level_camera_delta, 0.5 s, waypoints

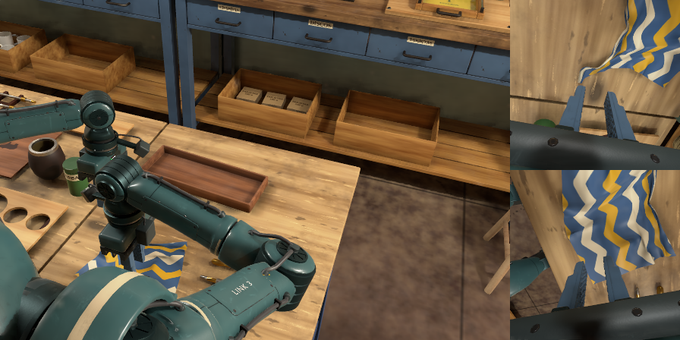R -199 738 619, 0 100 1, 32 -1 95, 23. L -289 737 794, -3 99 -11, -32 -11 -94, 27. Base. Camera 816, 2 63 77, 100 -4 0

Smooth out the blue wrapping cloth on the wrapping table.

R554487510499500499503 L475486437510500497501 B500500500
